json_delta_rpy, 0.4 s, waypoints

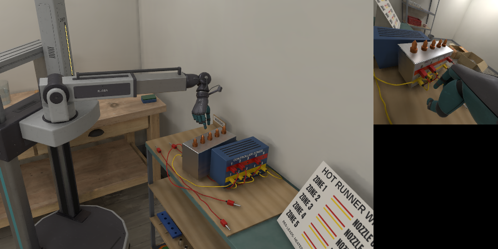R 651 363 983, 29 0 -96, -3 -100 -1, 11, tips 15 26 122, 15 69 123, 7 36 87, -9 31 78, -18 32 70. Base. Camera 1206 -1182 1884, -35 80 -48, 92 40 1

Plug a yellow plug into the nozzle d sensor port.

{"arm": {"position": {"x": -3.2, "y": 19.7, "z": -1.8}, "rotation": {"roll": -0.5, "pitch": -0.2, "yaw": 16.5}, "grip": 0.00, "thumb": {"thumb_x": 1.6, "thumb_y": 15.5, "thumb_z": -4.9}, "index": {"index_x": 2.4, "index_y": -17.8, "index_z": -3.4}, "middle": {"middle_x": -0.4, "middle_y": -1.3, "middle_z": -2.0}, "ring": {"ring_x": 0.0, "ring_y": -0.8, "ring_z": -2.1}, "little": {"little_x": 1.0, "little_y": 0.0, "little_z": -1.0}}, "base": {"forward": -0.1, "left": -0.1, "turn_left": 0.0}}
